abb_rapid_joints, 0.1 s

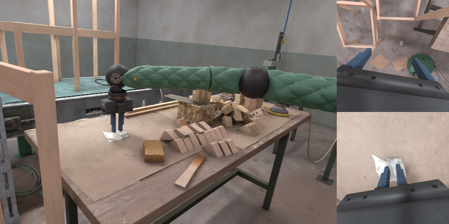R joints 91 -9 -95 39 -85 87 -124, 970 231 774, 0 0 -100, -14 -99 0, 18. L joints -53 87 73 104 93 -110 11, 559 735 951, 0 0 -100, 0 -100 0, 110. Torso joints 450. Camera 260 684 1125, 66 -69 -31, -70 -71 8
T_ROB_R: MoveAbsJ [91.4,-9.4,-95.0,38.6,-85.3,87.3,-124.2], vmax, fine, tool0;
T_ROB_R: g_MoveTo 17.7;
T_ROB_L: MoveAbsJ [-53.1,86.8,73.4,103.6,92.7,-109.7,11.2], vmax, fine, tool0;
T_ROB_L: g_MoveTo 110.0;
Set_torso [449.9];

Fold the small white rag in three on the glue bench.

T_ROB_R: MoveAbsJ [92.8,-11.4,-94.4,35.9,-84.7,89.0,-124.3], vmax, fine, tool0;
T_ROB_R: g_MoveTo 21.7;
